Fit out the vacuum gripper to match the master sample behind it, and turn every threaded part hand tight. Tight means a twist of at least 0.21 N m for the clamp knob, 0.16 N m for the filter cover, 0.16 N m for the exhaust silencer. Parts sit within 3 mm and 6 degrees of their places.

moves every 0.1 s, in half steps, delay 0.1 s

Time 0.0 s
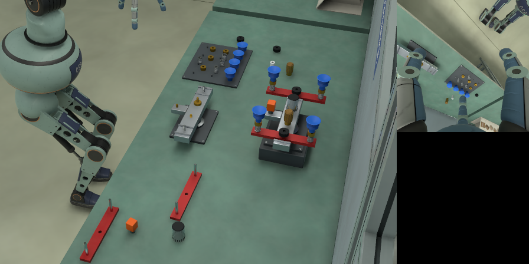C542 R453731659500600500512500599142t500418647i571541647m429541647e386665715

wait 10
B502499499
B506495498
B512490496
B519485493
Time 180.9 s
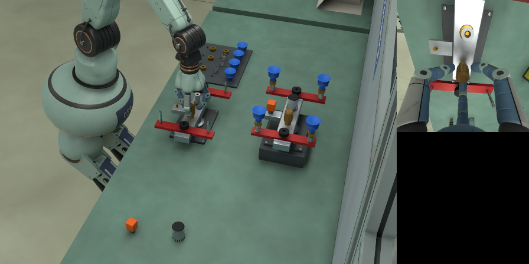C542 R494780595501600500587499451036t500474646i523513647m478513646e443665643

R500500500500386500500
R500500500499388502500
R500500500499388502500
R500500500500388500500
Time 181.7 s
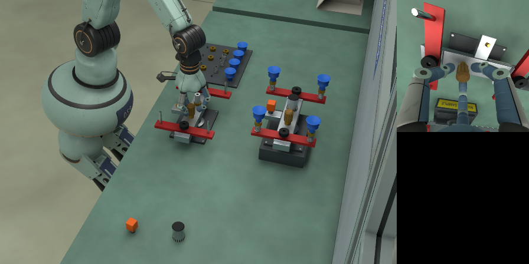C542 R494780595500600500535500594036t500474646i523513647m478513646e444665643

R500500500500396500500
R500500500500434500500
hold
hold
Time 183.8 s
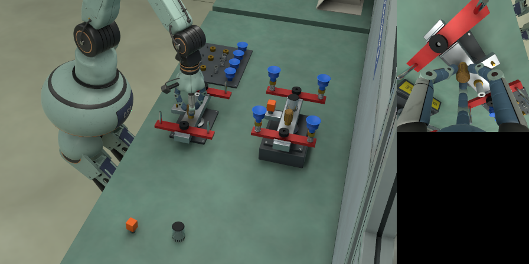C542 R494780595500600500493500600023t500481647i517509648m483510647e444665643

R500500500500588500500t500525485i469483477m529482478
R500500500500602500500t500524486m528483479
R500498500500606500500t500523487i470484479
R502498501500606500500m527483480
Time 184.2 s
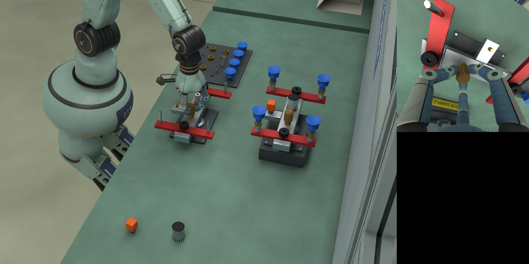C542 R494781595500600500560500580019t500483646i516508646m485510646e444665643

R502498501500602500500
R500498500500604500500
R500498500500604500500
R500498500500606500500
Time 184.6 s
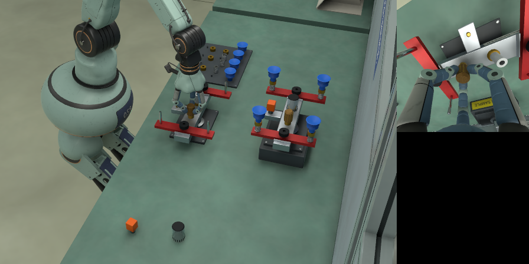C542 R494781595500600500597500524019t500483646i516508646m485510646e444665643

R500498500500604500500
R501498498500604500500
R501498498500604500500
R501498498500606500500
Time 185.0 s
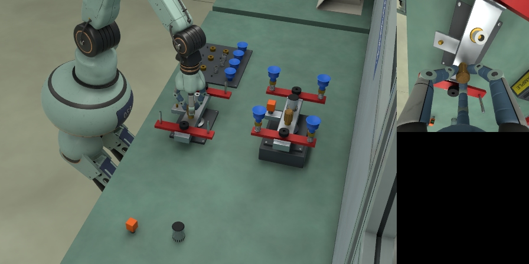C542 R494781595500600500578500438019t500483646i516508646m485510646e444665643

R501498498501604498500
R501498498500606500500
R500498500500604500500
R500498500500604500500
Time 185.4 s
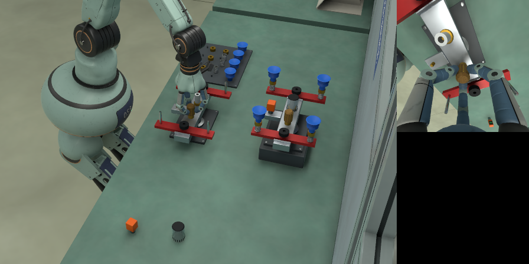C542 R494781595500600500510500401019t500483646i515508646m485509646e444665643

R500498500500602500500i470485479m527482480
R501498498500586500500t500517491i475490485m520484486
R501498498498570499500t500518490i473491484m519482486
R501498498498548499500t500521489i469491481m520480484
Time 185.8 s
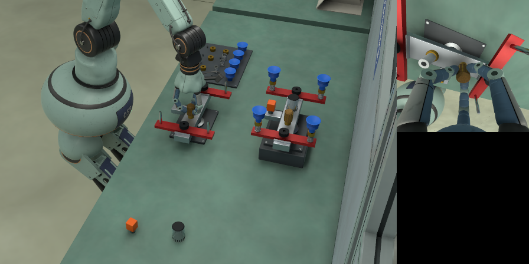C542 R494781595500600500443500418019t500482646i518506646m488512645e444665643

R501498498500530500500t500523487i466491478m522477481
R501498498500516500500
Ri465493479m521475481
Ri465494479m521474481
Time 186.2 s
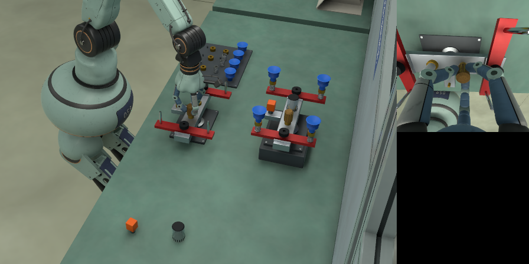C542 R494781595500600500429500430019t500483646i518504646m488513645e444665643

hold
R501498498500504500500i465495479m520473480
R501498498500512500500
R500498500500522500500t501523487i464496479m520472480
R500498500500528500500
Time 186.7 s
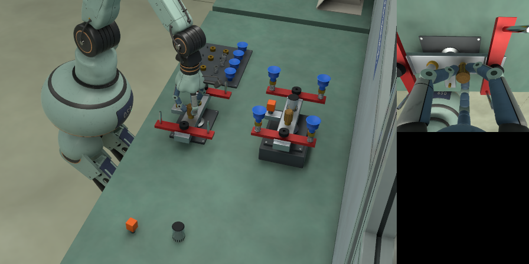C542 R494781595500600500425500434019t500483646i517504646m488513645e444665643

R500498500500526500500t501523487i464497479m519471479
R500498500500518500500
Rt501523487i464500479m518468479
hold
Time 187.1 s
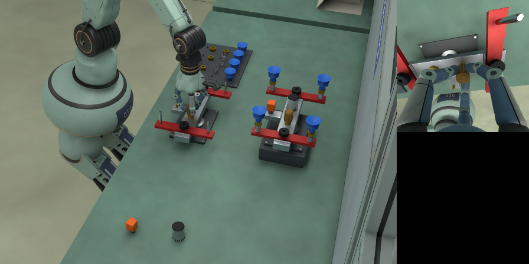C542 R494781595500600500416500446018t500483646i516503646m487514645e444665643

Rt501523487i465502480m518467479
Rt501523487m518466478
R497498501500512500500t501523487i464503480
R497498501500524500500t501523487m517465478
R499498502500530500500t502523487i464504480
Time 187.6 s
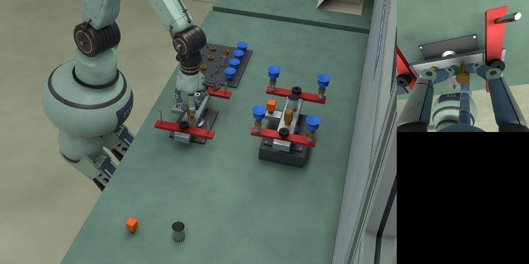C542 R494781595500600500414500449018t500483646i516503646m487514646e444665642

R498498504500528500500t502523487m517465478
R498498504500518500500t502523487
Rt502523487i465506481
Rt502522487
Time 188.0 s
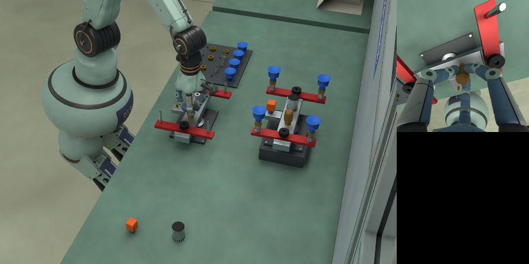C542 R495781595500600500407500464018t500484646i515502645m488516645e444665642

Rt502522487
Rt501517491i473503486m515471484
R495496504t500506497i492499497m507491496
R495494504t500499500i501501500m499500500
R497486505t500497500i502502500m497501500
R497478501t500496500i503504500m494502500
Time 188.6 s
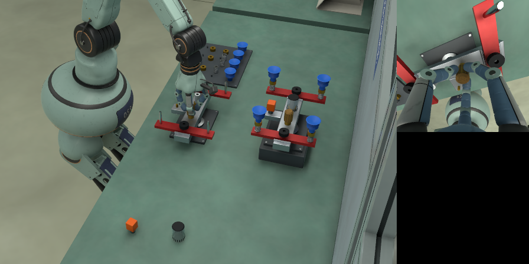C542 R494780595500600500406500465023t500481646i518502646m487517646e443665643

R498468490t500486500i512511500m485504501
R500462473t500484500i513513500m487501501
R497468444500496500500t500490500i508511500m490499500
R496478417500494500500t500498500i502506500m496497500
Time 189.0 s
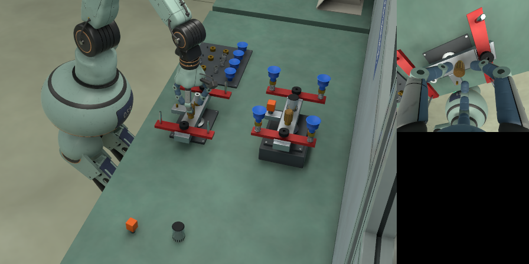C542 R494773591501600500406501465047t500467646i528512646m475519647e442664644

R496486403499494502500
R498490400499492502500
R496494399500492500500
R495498401500494500500
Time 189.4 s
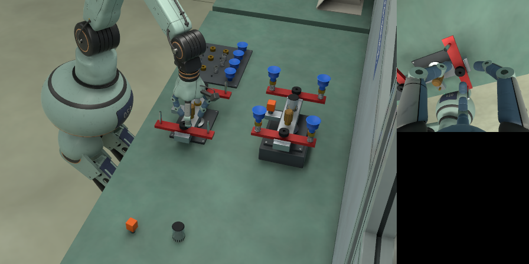C542 R494770569500600500408500460048t500468646i528516646m472516646e447668634

R498502418498496499500
R499506436
R500508462497498501500
R499508479
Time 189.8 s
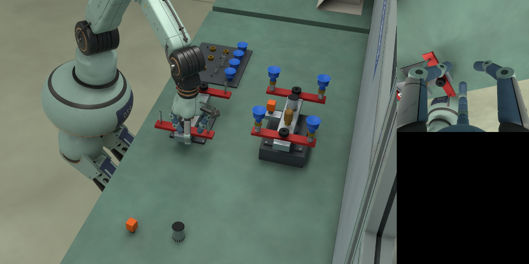C542 R494771552500600500410500457048t500468646i528516646m472516646e451676621

hold
hold
R500500500
hold
hold
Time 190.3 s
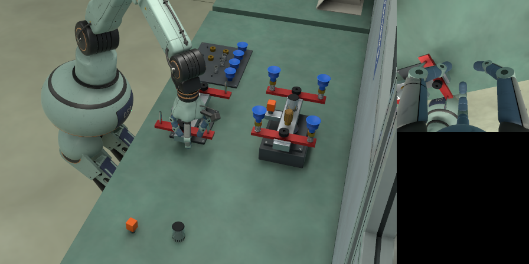C542 R493772551500600500410500457048t500468646i528516646m472516646e451676620

B500496500
B500488499
B500479499
B500473499
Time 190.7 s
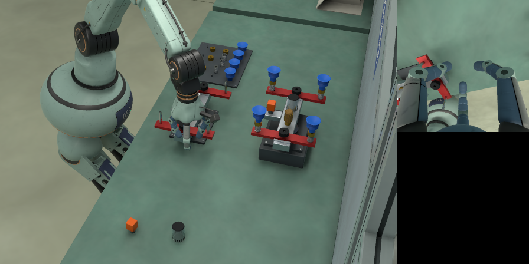C542 R492771547500600499410500457048t500468646i528516646m472516646e450676615

B500471498
B500472498
B500476499
B500482499
